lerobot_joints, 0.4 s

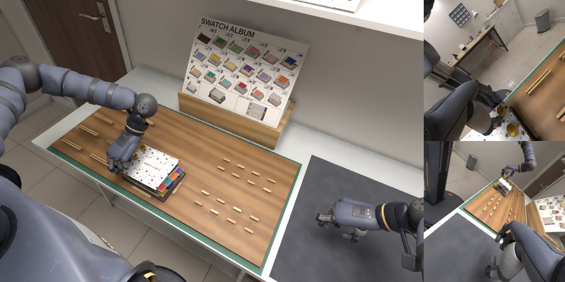R joints 69 74 -80 77 124 -79 -94, 464 -434 115, 0 0 -100, 0 100 0, 17, tips 17 24 107, 17 69 107, 6 43 74, -10 40 66, -21 39 60. L joints 85 42 -105 105 112 -99 -130, 359 209 96, -5 1 -100, 97 -22 -5, 28, tips 13 -25 124, 24 -68 126, 6 -68 126, -10 -40 66, -21 -40 57. Torso joints 705. Base. Camera 92 -241 748, 58 29 -76, 48 -87 3
{"right_j1.pos": 69.3, "right_j2.pos": 73.7, "right_j3.pos": -80.0, "right_j4.pos": 77.3, "right_j5.pos": 124.4, "right_j6.pos": -79.4, "right_j7.pos": -94.0, "right_grip.pos": 18, "right_thumb_x.pos": 16.7, "right_thumb_y.pos": 23.9, "right_thumb_z.pos": 106.6, "right_index_x.pos": 17.1, "right_index_y.pos": 69.1, "right_index_z.pos": 107.4, "right_middle_x.pos": 6.4, "right_middle_y.pos": 43.2, "right_middle_z.pos": 74.0, "right_ring_x.pos": -9.8, "right_ring_y.pos": 40.2, "right_ring_z.pos": 66.2, "right_little_x.pos": -21.5, "right_little_y.pos": 39.1, "right_little_z.pos": 59.5, "left_j1.pos": 84.8, "left_j2.pos": 42.0, "left_j3.pos": -105.0, "left_j4.pos": 105.4, "left_j5.pos": 112.3, "left_j6.pos": -98.7, "left_j7.pos": -129.7, "left_grip.pos": 30, "left_thumb_x.pos": 13.3, "left_thumb_y.pos": -24.6, "left_thumb_z.pos": 123.8, "left_index_x.pos": 24.0, "left_index_y.pos": -68.0, "left_index_z.pos": 125.5, "left_middle_x.pos": 5.9, "left_middle_y.pos": -68.2, "left_middle_z.pos": 125.5, "left_ring_x.pos": -9.9, "left_ring_y.pos": -40.3, "left_ring_z.pos": 65.7, "left_little_x.pos": -21.5, "left_little_y.pos": -39.6, "left_little_z.pos": 57.1, "t1.pos": 704.9, "forward.pos": 0.0, "left.pos": 0.0, "turn_left.pos": 0.0}

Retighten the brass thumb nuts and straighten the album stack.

{"right_j1.pos": 69.4, "right_j2.pos": 73.6, "right_j3.pos": -80.0, "right_j4.pos": 77.1, "right_j5.pos": 124.3, "right_j6.pos": -79.5, "right_j7.pos": -94.0, "right_grip.pos": 18, "right_thumb_x.pos": 16.6, "right_thumb_y.pos": 23.3, "right_thumb_z.pos": 106.6, "right_index_x.pos": 17.1, "right_index_y.pos": 69.1, "right_index_z.pos": 107.4, "right_middle_x.pos": 6.4, "right_middle_y.pos": 43.4, "right_middle_z.pos": 73.5, "right_ring_x.pos": -9.8, "right_ring_y.pos": 40.2, "right_ring_z.pos": 65.5, "right_little_x.pos": -21.1, "right_little_y.pos": 39.2, "right_little_z.pos": 58.8, "left_j1.pos": 85.8, "left_j2.pos": 42.6, "left_j3.pos": -104.0, "left_j4.pos": 105.7, "left_j5.pos": 113.5, "left_j6.pos": -100.0, "left_j7.pos": -129.1, "left_grip.pos": 33, "left_thumb_x.pos": 15.5, "left_thumb_y.pos": -23.4, "left_thumb_z.pos": 124.8, "left_index_x.pos": 23.9, "left_index_y.pos": -68.0, "left_index_z.pos": 125.7, "left_middle_x.pos": 5.9, "left_middle_y.pos": -68.7, "left_middle_z.pos": 125.6, "left_ring_x.pos": -10.1, "left_ring_y.pos": -40.3, "left_ring_z.pos": 65.6, "left_little_x.pos": -21.4, "left_little_y.pos": -39.5, "left_little_z.pos": 58.9, "t1.pos": 704.9, "forward.pos": 0.1, "left.pos": 0.0, "turn_left.pos": 0.0}
